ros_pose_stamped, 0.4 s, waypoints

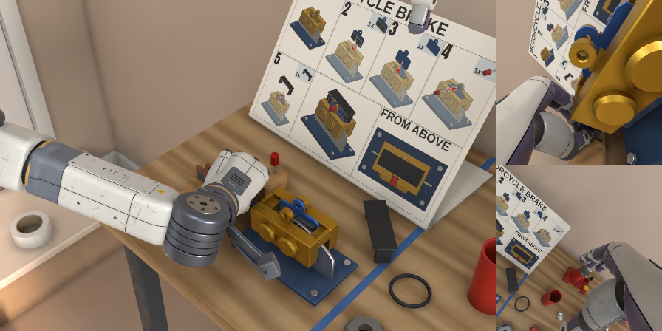R 622 -66 1319, 0 0 -100, 100 0 0, 96, tips 15 -12 123, 21 106 124, 4 106 125, -13 107 122, -28 104 102. L 617 204 916, 37 50 -78, -90 -3 -44, 0, tips 16 -34 123, 22 -50 124, 7 -46 125, -10 -43 56, -22 -42 51. Camera 131 -275 1554, 55 52 -65, 68 -74 -2
right_pose: {position: {x: 0.6219, y: -0.0657, z: 1.3190}, orientation: {x: -0.707, y: -0.707, z: 0.000, w: 0.000}}
right_gripper: {position: 0.0960}
right_thumb: {thumb_x: 0.0149, thumb_y: -0.0119, thumb_z: 0.1231}
right_index: {index_x: 0.0211, index_y: 0.1056, index_z: 0.1242}
right_middle: {middle_x: 0.0039, middle_y: 0.1062, middle_z: 0.1253}
right_ring: {ring_x: -0.0126, ring_y: 0.1067, ring_z: 0.1216}
right_little: {little_x: -0.0281, little_y: 0.1044, little_z: 0.1022}
left_pose: {position: {x: 0.6167, y: 0.2040, z: 0.9158}, orientation: {x: -0.715, y: 0.616, z: 0.027, w: 0.329}}
left_gripper: {position: 0.0000}
left_thumb: {thumb_x: 0.0162, thumb_y: -0.0344, thumb_z: 0.1231}
left_index: {index_x: 0.0221, index_y: -0.0495, index_z: 0.1241}
left_middle: {middle_x: 0.0067, middle_y: -0.0465, middle_z: 0.1246}
left_ring: {ring_x: -0.0101, ring_y: -0.0429, ring_z: 0.0558}
left_little: {little_x: -0.0219, little_y: -0.0418, little_z: 0.0510}

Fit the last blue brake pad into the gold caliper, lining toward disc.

right_pose: {position: {x: 0.6217, y: -0.0656, z: 1.3193}, orientation: {x: -0.707, y: -0.707, z: 0.000, w: 0.000}}
left_pose: {position: {x: 0.5969, y: 0.2128, z: 0.9383}, orientation: {x: -0.704, y: 0.674, z: 0.019, w: 0.222}}
left_thumb: {thumb_x: 0.0169, thumb_y: -0.0542, thumb_z: 0.1157}
left_index: {index_x: 0.0202, index_y: -0.0402, index_z: 0.1203}
left_middle: {middle_x: 0.0045, middle_y: -0.0348, middle_z: 0.1171}
left_ring: {ring_x: -0.0104, ring_y: -0.0424, ring_z: 0.0560}
left_little: {little_x: -0.0212, little_y: -0.0410, little_z: 0.0516}
